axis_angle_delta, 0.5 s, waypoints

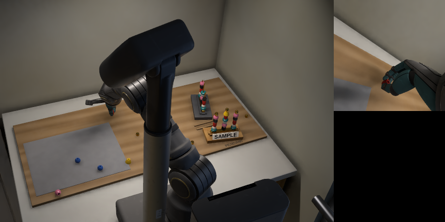R 594 72 58, 1 0 -100, 92 -40 0, 6, tips 13 29 104, 20 47 105, 5 48 105. Base. Camera -589 386 1160, 68 -31 -67, -38 -92 5

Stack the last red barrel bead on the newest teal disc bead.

position: -2.2 -14.3 4.8; rotation: -0.01 0.01 -1.00 24.3; gripper: 0.0; thumb: 0.0 0.5 -0.1; index: -0.1 -0.3 -0.1; middle: 0.0 -0.2 -0.1
base: 0.0 0.0 0.0
